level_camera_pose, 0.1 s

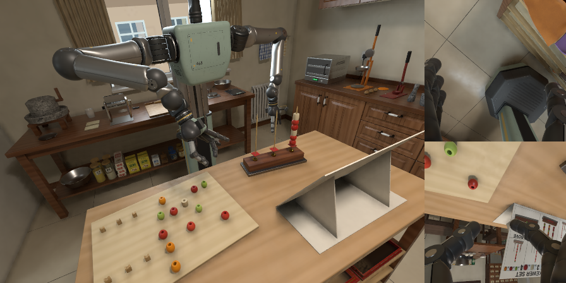R -46 386 561, 45 84 -30, 55 0 83, 37, tips 0 -28 145, 23 98 133, 0 27 147, -23 101 130. L 377 621 1216, 11 99 -13, -45 -7 -89, 126, tips 0 76 145, 23 -74 147, 0 -74 147, -23 -74 147. Base. Camera 1431, -5 50 87, 100 9 0
R489596390545584470555500583037t500500500i500500500m500500500r500500500 L594655554511599487455493411126t500500500i500500500m500500500r500500500 B500500500

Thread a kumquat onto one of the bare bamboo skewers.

R478604388545584470556500583037i500505495m500499500r500501499
